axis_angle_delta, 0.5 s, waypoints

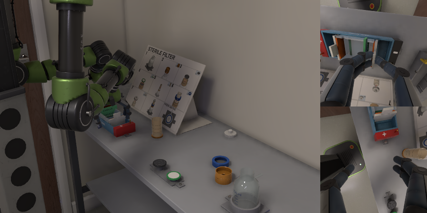R 283 -47 921, 25 20 -95, 93 -32 18, 90, tips 0 -54 145, 12 53 147, -12 53 147. L 410 192 890, 5 -9 -99, 16 98 -8, 1, tips 0 10 145, 12 -8 147, -12 -9 146. Base. Camera -499 -1122 1532, 63 67 -39, 72 -70 -3

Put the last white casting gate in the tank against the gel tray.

right position: 0.0 0.0 0.0; gripper: 9.1; thumb: 0.0 -0.1 0.0; index: 0.0 0.0 0.0; middle: 0.0 0.0 0.0
left position: 0.3 -0.1 -1.5; rotation: 0.24 0.97 0.00 3.1; gripper: 0.0; thumb: 0.0 -1.2 -0.5; index: 0.0 1.0 -0.5; middle: 0.0 0.9 -0.4
base: 0.0 0.0 0.0
